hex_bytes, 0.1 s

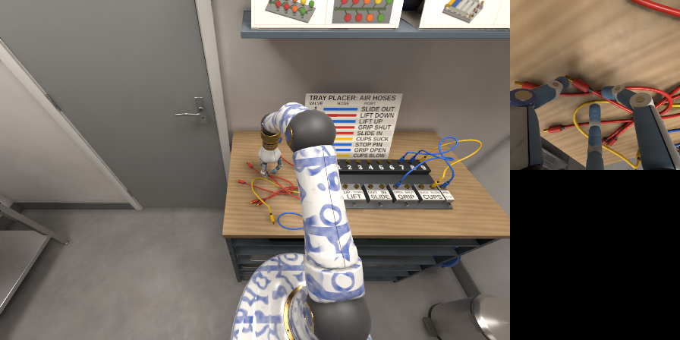R 60 699 581, 1 100 -2, 50 -3 -87, 42, tips 0 -49 147, 17 10 147, -17 10 147. Base. Head 0 50. Camera 734, 0 77 64, 100 0 0

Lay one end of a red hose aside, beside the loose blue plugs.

8068028297F880C7F2B37800800800800800800800800800800800800800800
